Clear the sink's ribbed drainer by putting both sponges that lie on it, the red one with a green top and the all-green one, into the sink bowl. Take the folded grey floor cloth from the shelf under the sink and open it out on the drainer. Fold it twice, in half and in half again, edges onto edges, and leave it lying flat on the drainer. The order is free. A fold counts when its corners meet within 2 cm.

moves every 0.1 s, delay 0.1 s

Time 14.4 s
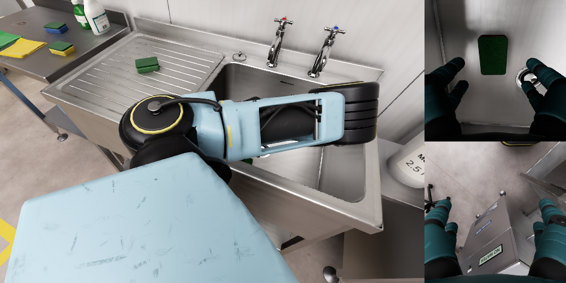C554 R607567207500600500465500594112t519434631i519566631m481566631r481434631e570516140 L529651360501600501530499595080t519548631i519452631m481452631r481548631e551546304

L493409504
L492409504e490446481
L489409506e484444487
L482413513499501501500e482449495
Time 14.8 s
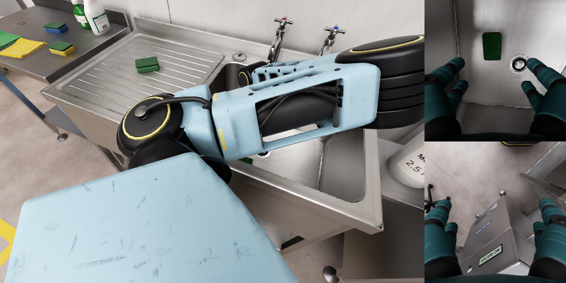C554 R607567207500600500465500594112t519434631i519566631m481566631r481434631e570516140 L527623361501600501530499595080t519549631i519452631m481452631r481548631e548528298

L472420521500503501500t500502500i500497500m500498500r500503500
L457436532502510504500
L445453542504516506500t500506500i500494500m500494500r500506500
L435473550506521507500i500495500r500505500
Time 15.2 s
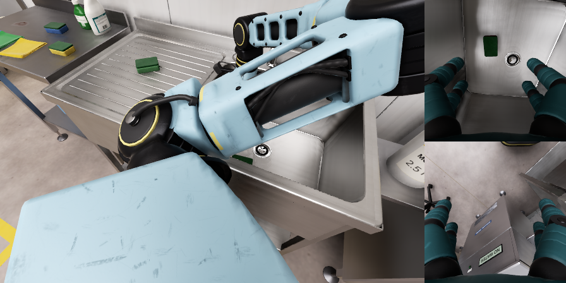C554 R607567207500600500465500594112t519434631i519566631m481566631r481434631e570516140 L518599368499600502535498594084t519550631i519450631m481450631r481550631e543517302

L430487554507522507500i500496500r500504500
L427496556508522507500
L426500556508522508500t500505500i500495500m500495500r500506500
L425502556508522508500i500495500m500495500r500505500
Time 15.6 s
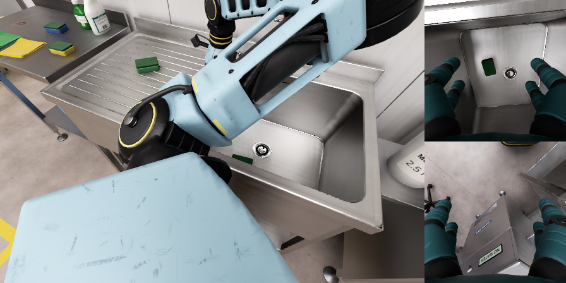C554 R607567207500600500465500594112t519434631i519566631m481566631r481434631e570516140 L497594385494599509556495583093t519555631i519445631m481446631r481555631e534514319

L425502555508522508500
L425502555508522508500
L426502555508522507500t500504500i500495500m500495500r500505500
L426502556509521507500
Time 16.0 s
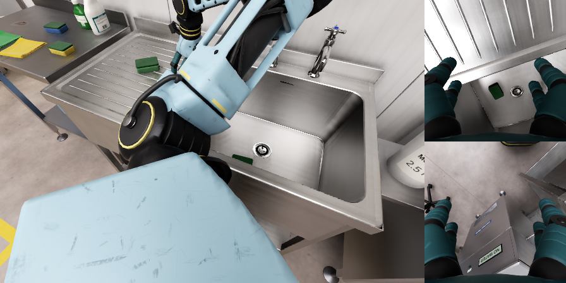C554 R607567207500600500465500594112t519434631i519566631m481566631r481434631e571516140 L475595402490598518574495567103t519560631i519440631m481441631r481559631e520515336

L426502556509521507500i500497500r500503500
L426503555509521507500
L426502555509522508500t500503500i500497500m500497500r500503500
L428502553509521507500
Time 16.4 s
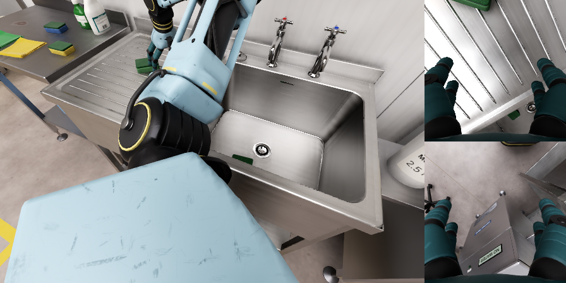C554 R607567207500600500465500594112t519434631i519566631m481566631r481434631e571516140 L452596420489595528588496548110t519563631i519436631m481436631r481564631e500520349

L433502549508520507500i500498500r500502500
L446502539507516505500
L461501527506512504500
L477501515
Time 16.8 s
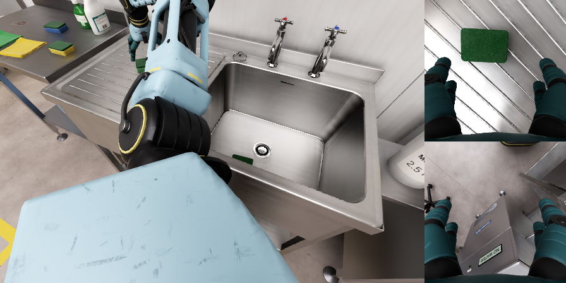C553 R609567206500600500465500594112t519434631i519566631m481566631r481434631e572517138 L436597434490593536596499529111t519566630i519434631m481434631r481566631e483530353

hold
hold
hold
L499499500
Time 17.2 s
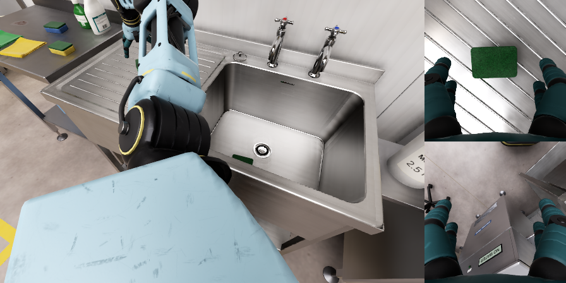C553 R609567206500600500466500594112t519434631i519566631m481566631r481434631e572517138 L432597437490592539597500525111t519566630i519434631m481434631r481566631e480532354

hold
hold
L499503500t500497501i500502501m500502501r500498501
L498507502501499501500t500494502i500508503m500508503r500492503
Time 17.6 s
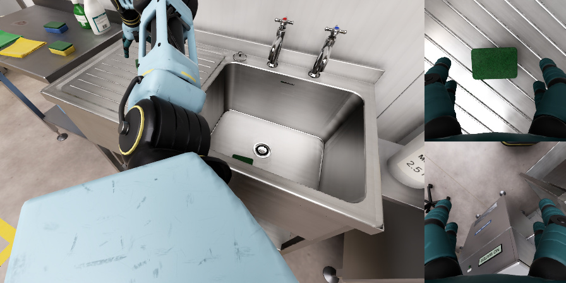C553 R609567206500600500465500594112t519434631i519566631m481566631r481434631e572517139 L432597437490591539597500525111t519566631i519434631m481434631r481566631e480532354

L497516505501497501500t500499500i500501500m500501500r500499500
L496524508502496501500t500497501i500505501m500505501r500495501
L496530509t500502500i500498499m500498499r500502499
L496532508502497500500t500498500i500501499m500501499r500499499
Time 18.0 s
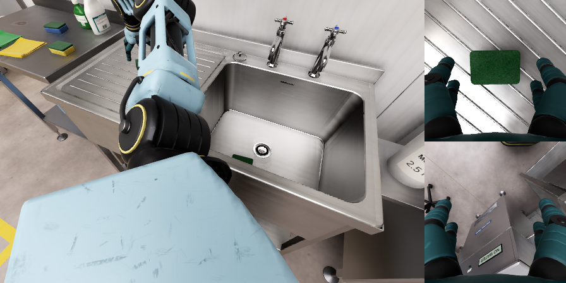C553 R609567206500600500466500594112t519434631i519566631m481566631r481434631e572517139 L431604440488591540596501528107t519562632i519439632m481438632r481561632e478537355

L497531505t500498501i500502501m500503501r500497501
L497528502t500498499i500501499m500501499r500499499
L498522501t500498500i500504501m500504501r500496501
L499515500t500500499i500500499m500499499r500501499
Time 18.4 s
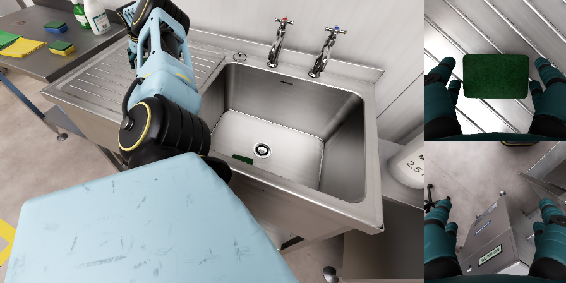C554 R606568204500600500466500594112t519434631i519566631m481566631r481434631e570517137 L429614440487591541596501529104t519560632i519440632m481440632r481560632e473544354

L499509500t500498501i500503501m500504501r500496501
Lt500501500i500498499m500498499r500502499
hold
hold
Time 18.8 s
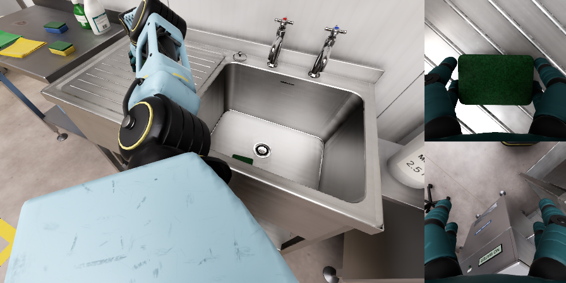C553 R609567206500600500466500594112t519434631i519566631m481566631r481434631e572517139 L430616442487590541596500530104t519560632i519440632m481440632r481560632e473544355

Lt500501499
L500499499
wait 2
Lt500494500i500505500m500506500r500495500
Lt500488500i500511500m500512500r500488500
Lt500488500i500511500m500512500r500488500
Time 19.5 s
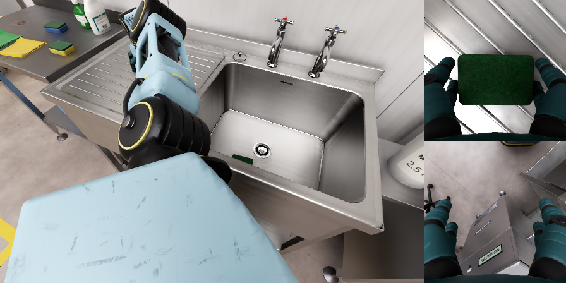C553 R609567206500600500466500594112t519434631i519566631m481566631r481434631e572517139 L430616442487590541596500529100t519557631i519441631m481441631r481559631e473544355

Lt500490500i500511500m500512500r500488500
Lt500495500i500504500m500505500r500495500
Lt500495500i500504500m500505500r500495500
Li500505500m500506500r500494500
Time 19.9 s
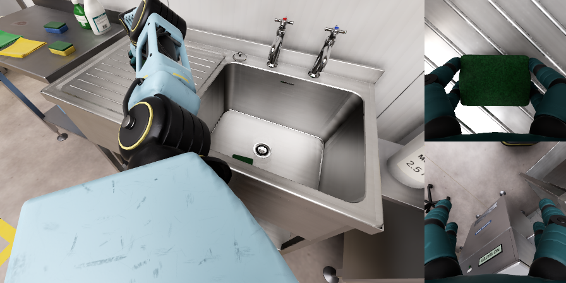C553 R609567206500600500466500594112t519434631i519566631m481566631r481434631e572517139 L430616442487590541596500529081t519547631i519450631m481449631r481551631e473544355

hold
Li500505500
Lt500496501m500506501r500494501
Lt500492500i500510500m500512501r500488501
Lt500489500i500515501m500517501r500483501
L500499498t500489499i500515500m500517500r500483500
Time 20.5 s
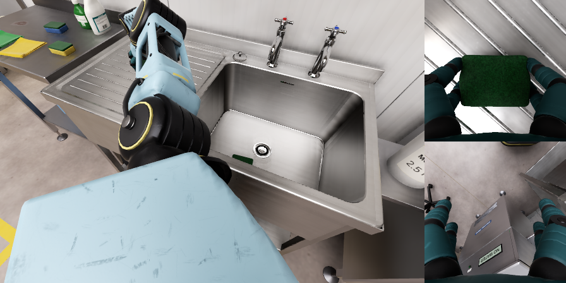C553 R609567206500600500466500594112t519434631i519566631m481566631r481434631e572517139 L430615442487590541596500530073t519544631i519454631m481452631r481548631e473544355

L504493497t500491500
L511484494i500508500m500511500r500489500
L524468489i500506500m500509500r500492500
L538454482500501500500i500504500m500507500r500493500
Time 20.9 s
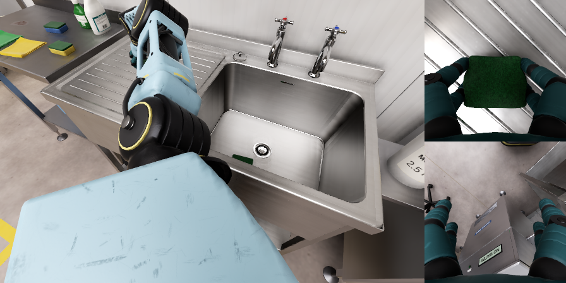C553 R609567206500600500466500594112t519434631i519566631m481566631r481434631e572517139 L432613441487590541596500529060t519537631i519461631m481458631r481541631e478539355

L554453474500502500500t500497500i500503500m500506500r500494500
L567462468499503500500t500498500i500502500m500505500r500495500
L576477464499505500500t500499500i500501500r500496500
L581489462498506500500m500505500
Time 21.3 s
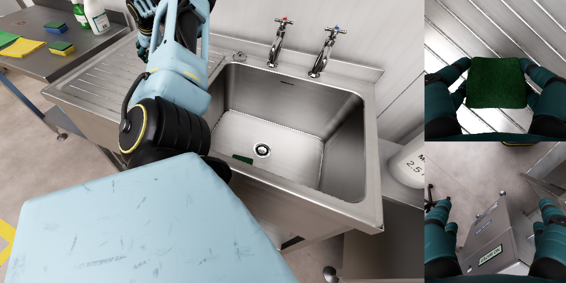C554 R606568204500600500466500594112t519434631i519566631m481566631r481434631e570517137 L447601433488590542596500527060t519537631i519460632m481457631r481542631e495523348

L583496461498507500500m500505500
L585498460498507500500i500502500m500505500r500495500
L585499459499507500500t500498500m500505500
L586499459499507499500r500496500
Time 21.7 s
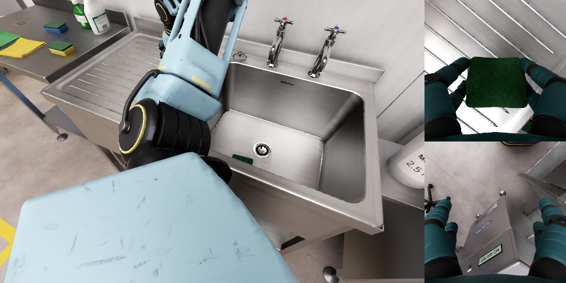C554 R606568204500600500466500594112t519434631i519566631m481566631r481434631e569517137 L473599421491590542598500520063t519538631i519458632m481456631r481543631e511513337

L585500459499507499500
L585500460498507499500t500498500
L585501461498507500500
L585503461498507500500
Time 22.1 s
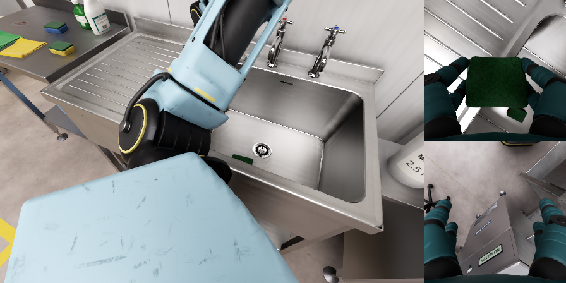C554 R607567207500600500465500594112t519434631i519566631m481566631r481434631e571516140 L498598412494590543599500514064t519538631i519458632m481456631r481544631e525508325

L582514462499507500500
L575528465499506499500
L559550472499505499500m500505500
L541569480
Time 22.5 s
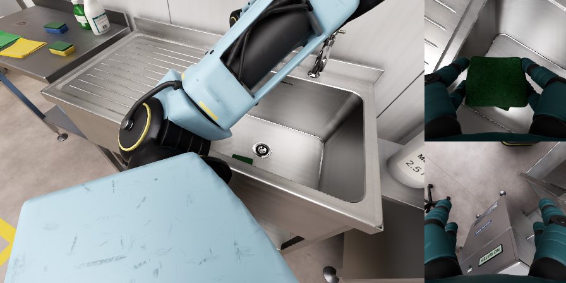C554 R607567207500600500465500594112t519434631i519566631m481566631r481434631e570516140 L523602401496590543600501508064t519539631i519458632m481456631r481544631e536513313

L524583488
L513590493
L507592495e500548540
L504592496e505562531
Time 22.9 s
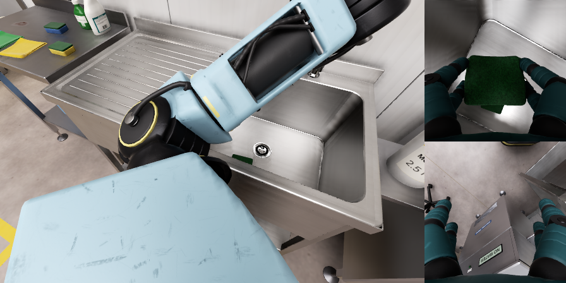C554 R607567207500600500465500594112t519434631i519566631m481566631r481434631e570516140 L532628397497591542600501505064t519539631i519458631m481455631r481544631e538525323

L503592496e513580514
Re502501502 L503592497e515594499
L504592498e510603487
L505589497e500604482
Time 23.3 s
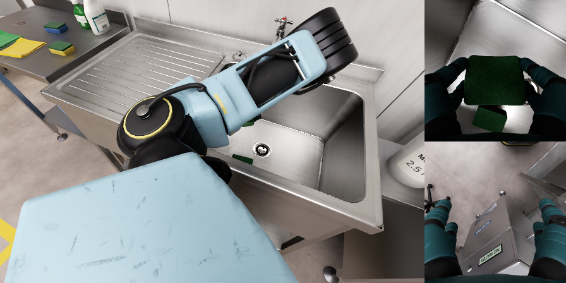C553 R604566205500600500466500594112t519434631i519566631m481566631r481434631e567516138 L534656395497591542600501505064t519539631i519458631m481455631r481544631e542551324

L504576496e492588483
L502559496e487567486
L501539497e488546490
L500525498e490530494
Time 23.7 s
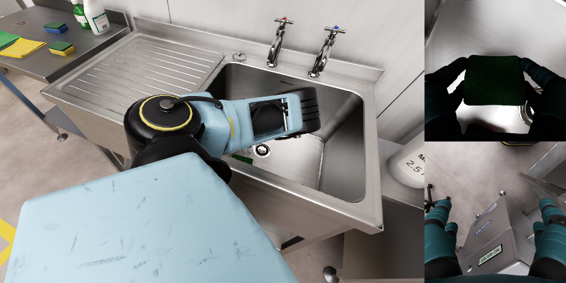C553 R604566205500600500466500594112t519434631i519566631m481566631r481434631e567516138 L535679395498591542600501504064t519539631i519458631m481455631r481544631e539574319

Le494517496
L500506499
hold
hold
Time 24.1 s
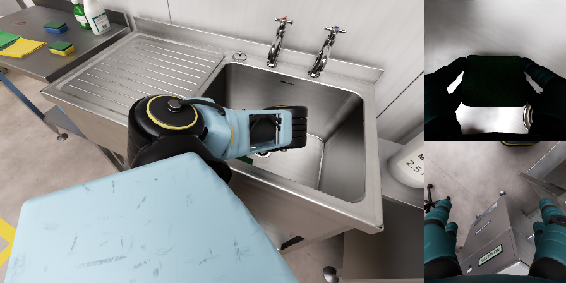C554 R607566207500600500465500594112t519434631i519566631m481566631r481434631e571516140 L535683396498591542600500506065t519539631i519457631m481455631r481544631e538579319

hold
Lt500498500i500503500
Lt500504501i500498501m500500501r500500501
Lt500515501i500488501m500490501r500510501
Lt500520500i500483500m500485500r500516500
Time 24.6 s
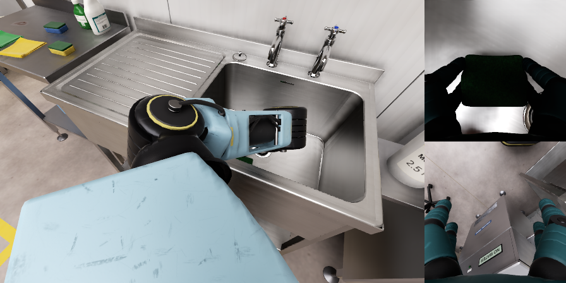C554 R607566207500600500465500594112t519434631i519566631m481566631r481434631e571516140 L535684396498591542600500505078t519546632i519452632m481451632r481548632e538579319

Lt500517498i500485498m500486499r500515499
Lr500511499
Lt500504499i500496499m500496499r500504499
Lt500501500i500499500m500499500
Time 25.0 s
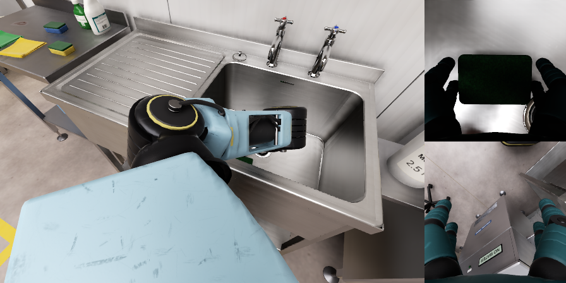C554 R607566207500600500465500594112t519434631i519566631m481566631r481434631e571516140 L535684396498591542600500505108t519563631i519438631m481438631r481562631e538579319

Lr500499500
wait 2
R499497499 L499497499
R499491499e500490501 L499491499e500492500
R499481499e500481501 L499481499e500483500
R499472500e500473502 L499472500e500474500
R499467500e500470502 L499467500e502469499
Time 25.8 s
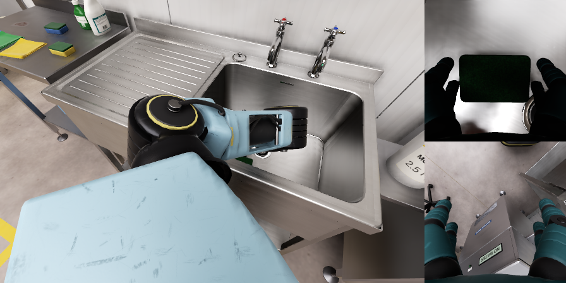C553 R604564205500600500467500594112t519434631i519566631m481566631r481434631e567512138 L535681395498591542600500504108t519563631i519438631m481438631r481562631e538575318

R499468500e500471502 L499468500e502470500
R499472499e501473501 L499471499e501472500
R499479499e502475500 L499478499e497478501
Re502483500
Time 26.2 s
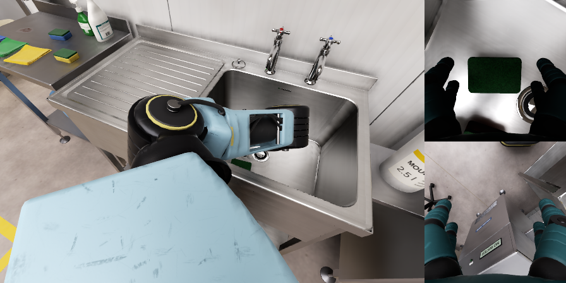C553 R607562208500600500465500594112t519434631i519566631m481566631r481434631e570511141 L535679397498591542600500505108t519563631i519438631m481438631r481562631e539573320

hold
hold
hold
hold
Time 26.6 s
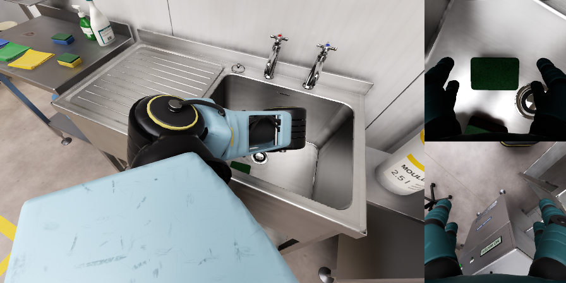C553 R606566206500600500466500594112t519434631i519566631m481566631r481434631e569516139 L536684395498591542600500505108t519563631i519438631m481438631r481562631e539579319

L499490499t500497501i500503501m500503501r500497501
L499478499t500493502i500509503m500509503r500491503
L499457500t500497501i500504501m500503501r500497501
L499438500t500496501i500507502m500507502r500493502
L499422499t500493501i500511501m500511501r500489501
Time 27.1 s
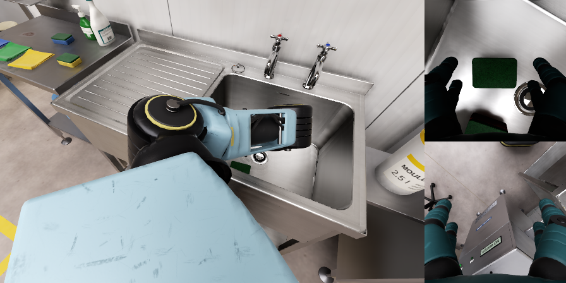C554 R607567205500600500465500594112t519434631i519566631m481566631r481434631e570516138 L536677394498591542600500505098t519558632i519443633m481443633r481557633e543572315

L498412499t500502499i500496498m500497498r500503498
L498408499
Re501500501 L497407499e512440480
L495407499i500496499m500496499e507441480
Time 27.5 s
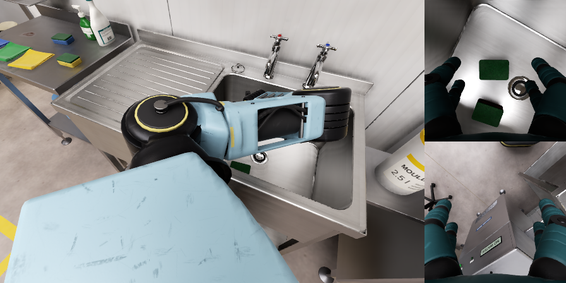C553 R606566206500600500466500594112t519434631i519566631m481566631r481434631e569516139 L536649395499590543600499504100t519559632i519442632m481443632r481557632e549553309

L491408497499499501500r500502500e503443479
L478413493499497501500t500501500e499448480
L463420489498494502500
L444437483497488502500
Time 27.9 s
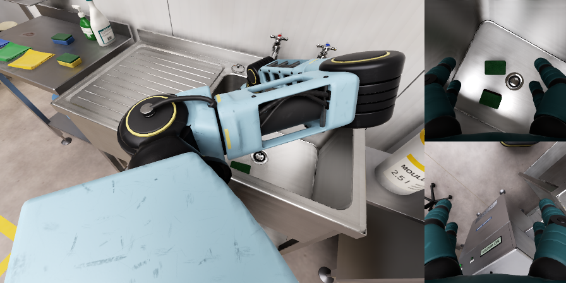C553 R606566206500600500466500594112t519434631i519566631m481566631r481434631e569516139 L533621394498590543600500505104t519560631i519440631m481440631r481560631e549536303

L430454479496483502500
L419472475495481503500
L414485473495480503500e492485513
L412492472495480503500e491488521
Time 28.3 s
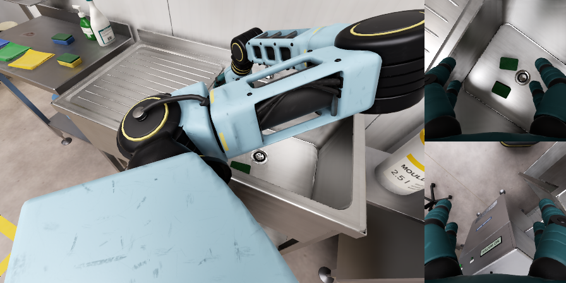C553 R606566206500600500466500594112t519434631i519566631m481566631r481434631e569516139 L512607388490592538598502521104t519560631i519440631m481440631r481560631e547528303

L411496472496480503500e488490528
L410497471496481503500
L410499470495481504500
L411501468495481504500
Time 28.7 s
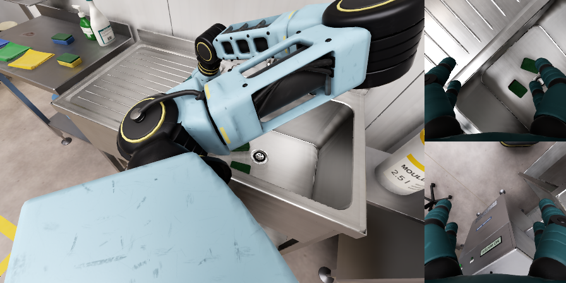C553 R606566206500600500466500594112t519434631i519566631m481566631r481434631e569516139 L484605379481593532591505540104t519560631i519440631m481440631r481560631e543525313

L412504467495480504500
L413506465496480503500
L413508463496479503500t500499500i500501500m500501500
L414511461495478504500t500496501i500507502m500507502r500494502
